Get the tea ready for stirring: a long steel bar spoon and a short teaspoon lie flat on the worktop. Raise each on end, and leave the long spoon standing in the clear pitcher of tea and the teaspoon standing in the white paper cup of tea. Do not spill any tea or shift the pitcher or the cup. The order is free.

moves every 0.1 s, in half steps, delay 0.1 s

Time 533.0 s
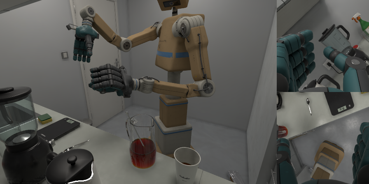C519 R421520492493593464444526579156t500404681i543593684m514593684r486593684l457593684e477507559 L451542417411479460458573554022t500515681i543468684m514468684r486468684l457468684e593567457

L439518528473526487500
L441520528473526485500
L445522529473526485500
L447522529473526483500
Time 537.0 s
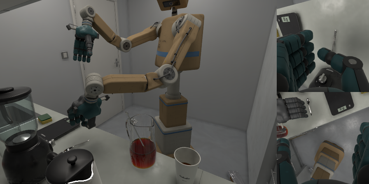C519 R421520492493593464444526579156t500404681i543593684m514593684r486593684l457593684e477507559 L428597424459586531565552444007t500501674i543468684m514468684r486468684l457468684e535541432

R504502504 L502500502
R504514504e496506498 L502514502e482508504
R504532504e496522498 L502530504e482526504
R504544504e496532498 L504542504e483536504
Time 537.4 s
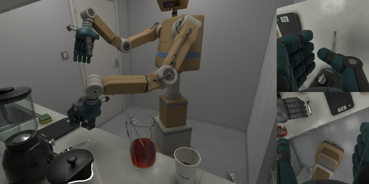C519 R421522492493593464444526579156t500404681i543593684m514593684r486593684l457593684e477509559 L428599424459586531565552444007t500501674i543468684m514468684r486468684l457468684e534542432

R504542502e498534498 L502540502e483534504
R504536502e496528498 L504534502e484532502
R504522504e494516497 L504520502e484524500
hold
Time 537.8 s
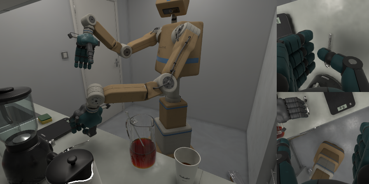C519 R421532492493593464444526579156t500404681i543593684m514593684r486593684l457593684e477518559 L428609424459586532565551444007t500501674i543468684m514468684r486468684l457468684e534552433

hold
hold
hold
hold
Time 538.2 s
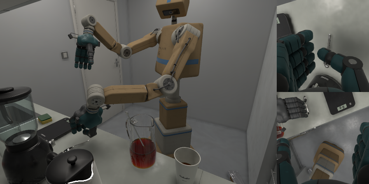C519 R421532492493593464444526579156t500404681i543593684m514593684r486593684l457593684e477520559 L428609424459586531565552444007t500501674i543468684m514468684r486468684l457468684e534554432

L504512504497502494500
L505528507493506489500
L505542509493506487500
L506544505493504489500
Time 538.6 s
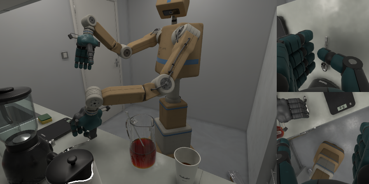C519 R421532492493593464444526579156t500404681i543593684m514593684r486593684l457593684e477520559 L428614425465589530566546441007t500501674i543468684m514468684r486468684l457468684e531553434

L508536505
L508522503
R506496503 L508510503
hold
